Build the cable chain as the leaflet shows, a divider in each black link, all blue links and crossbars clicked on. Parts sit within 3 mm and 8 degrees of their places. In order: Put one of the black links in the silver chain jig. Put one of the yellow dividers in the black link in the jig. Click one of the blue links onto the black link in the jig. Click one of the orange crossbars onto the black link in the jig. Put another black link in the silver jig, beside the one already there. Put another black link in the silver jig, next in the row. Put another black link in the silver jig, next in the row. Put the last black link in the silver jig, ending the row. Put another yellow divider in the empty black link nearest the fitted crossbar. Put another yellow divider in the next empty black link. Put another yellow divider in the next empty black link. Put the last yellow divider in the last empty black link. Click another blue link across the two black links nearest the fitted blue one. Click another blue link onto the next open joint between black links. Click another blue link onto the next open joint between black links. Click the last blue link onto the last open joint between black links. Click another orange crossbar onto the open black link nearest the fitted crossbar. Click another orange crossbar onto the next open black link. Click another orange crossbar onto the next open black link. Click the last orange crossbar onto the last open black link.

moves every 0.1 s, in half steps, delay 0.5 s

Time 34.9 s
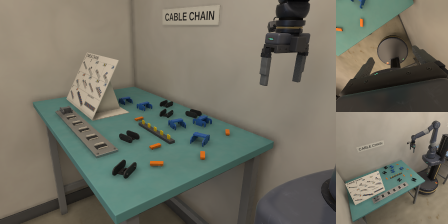C520 R577540417500600500591500541110e586438345

hold
hold
hold
hold
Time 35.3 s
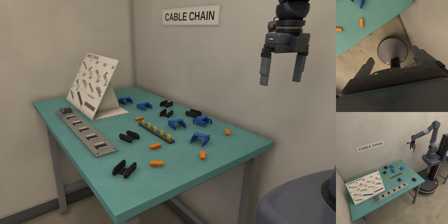C520 R577540417500600500591500541110e586438345

hold
B500503498
B499508495
B499514492
B499518489
B498523486
B498527483
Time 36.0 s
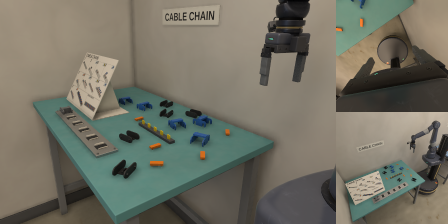C520 R577540417500600500591500541110e585438345

B498532480
B498537477
B497541474
B497546471
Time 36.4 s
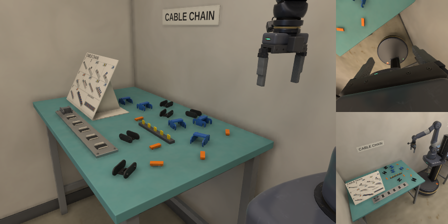C520 R573540414500600500593500538110e579438341

B497550469
B497553467
B497556466
B496559464
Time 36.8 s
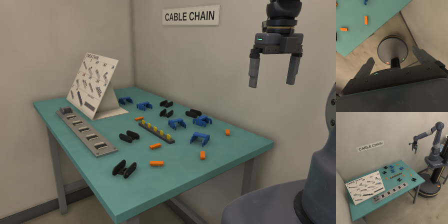C520 R566540408500600500595500531110e567438335

B496562461
B497565459
B497567458
B497569458
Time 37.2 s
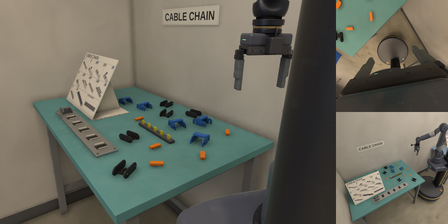C520 R552540399500600500598500520110e548438327

B496572456
B496572455
B497572455
B497573455
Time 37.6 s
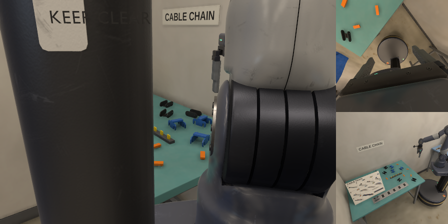C520 R538540392500600500600500510110e524438321

B497573455
B497574454
B496573454
B496572455
